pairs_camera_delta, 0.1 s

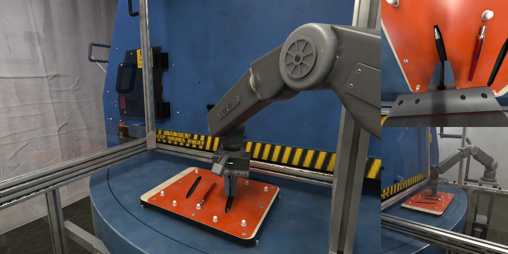R 113 173 616, 2 98 20, -95 -4 30, 5. Camera 345, -2 -98 -20

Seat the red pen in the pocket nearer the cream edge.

position x=+0 y=+0 z=+0 rotation rx=+0.0 ry=+0.1 rz=+0.0 grip=-3
